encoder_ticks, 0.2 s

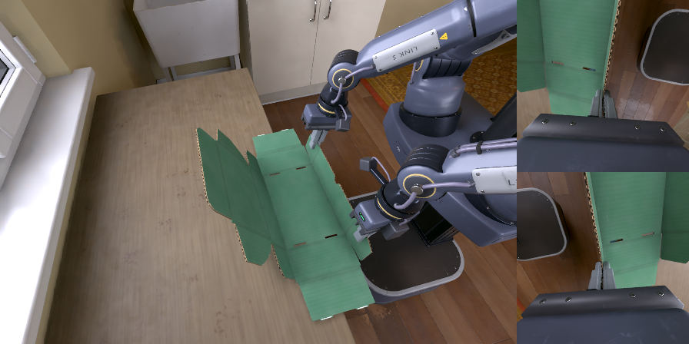R joints -70 62 -77 117 -122 -47 59, 429 -121 57, 19 0 -98, 98 -7 19, 2. L joints 9 28 25 118 -54 42 -32, 428 158 57, 19 0 -98, -98 -7 -19, 2. Torso joints 477. Base. Camera 673 332 612, -10 -58 -81, -97 24 -5
1255,2752,1173,3374,659,1519,2717,2,2156,2368,2333,3396,1432,2528,1683,2,477,0,0,2048

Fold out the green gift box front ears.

1254,2771,1160,3373,672,1493,2801,3,2148,2366,2322,3389,1464,2537,1747,4,477,0,0,2048
